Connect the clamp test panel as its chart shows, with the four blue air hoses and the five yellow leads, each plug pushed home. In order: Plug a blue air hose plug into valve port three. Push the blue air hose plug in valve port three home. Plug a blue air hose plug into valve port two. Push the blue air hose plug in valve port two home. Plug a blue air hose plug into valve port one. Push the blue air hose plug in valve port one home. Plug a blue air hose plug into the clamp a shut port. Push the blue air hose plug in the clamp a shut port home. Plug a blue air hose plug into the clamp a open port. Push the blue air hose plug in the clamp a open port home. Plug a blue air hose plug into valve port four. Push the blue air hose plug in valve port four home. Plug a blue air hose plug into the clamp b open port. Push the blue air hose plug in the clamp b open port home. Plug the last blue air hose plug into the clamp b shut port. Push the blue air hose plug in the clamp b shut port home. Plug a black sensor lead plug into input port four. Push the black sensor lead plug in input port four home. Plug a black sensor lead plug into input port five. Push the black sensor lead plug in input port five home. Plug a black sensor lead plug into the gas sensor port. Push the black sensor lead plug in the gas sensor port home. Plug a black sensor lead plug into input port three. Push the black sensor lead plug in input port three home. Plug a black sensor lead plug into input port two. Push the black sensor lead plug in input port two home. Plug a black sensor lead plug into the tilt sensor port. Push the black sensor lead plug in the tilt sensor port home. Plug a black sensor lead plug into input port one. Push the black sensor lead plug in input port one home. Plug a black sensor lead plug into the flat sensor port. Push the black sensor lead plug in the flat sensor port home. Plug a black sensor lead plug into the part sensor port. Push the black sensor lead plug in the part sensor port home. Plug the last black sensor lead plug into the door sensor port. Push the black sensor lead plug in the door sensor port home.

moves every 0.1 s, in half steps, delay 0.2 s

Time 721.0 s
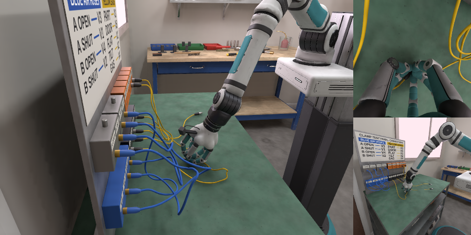C527 R516631417457590509547513587007t500488641i509496641m505507638r495513643l488491642e590491449

Rr493506502l491499502
Rr496504501l494500501
Rr496503502
R503496500l495500502
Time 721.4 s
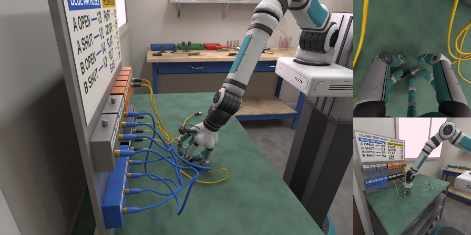C527 R516630417457590509547514587047t500467647i530490646m518526646r483525645l472490646e590491449

R503490500r496504502l494500502
R503482500r496504502
R503474500r499501500l498500500
R510462500r501499499l502500499
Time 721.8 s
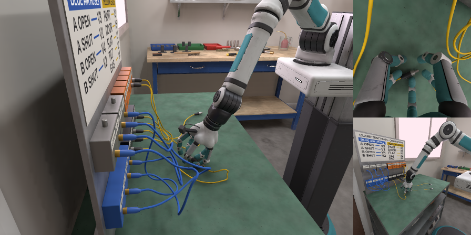C527 R516629417457590509547514587050t500467647i531490646m519526646r480527647l467490647e590490449

R520454497501502502500
R533462487503512508500
R537478476505522513500
R536488474508528517500l501500500
